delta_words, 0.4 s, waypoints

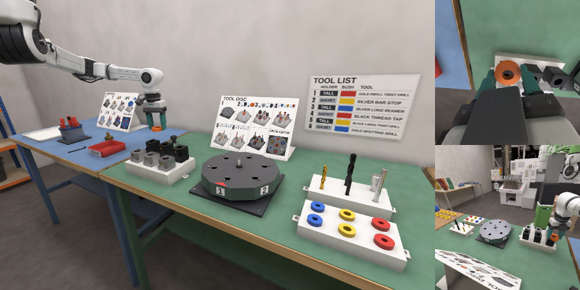R -295 249 919, 0 100 0, 97 0 -24, 55. Base. Camera 415, -1 36 93, 100 4 0

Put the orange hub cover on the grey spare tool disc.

R right 121 up 12 near 88 tipaway 0 close 10 B500500500
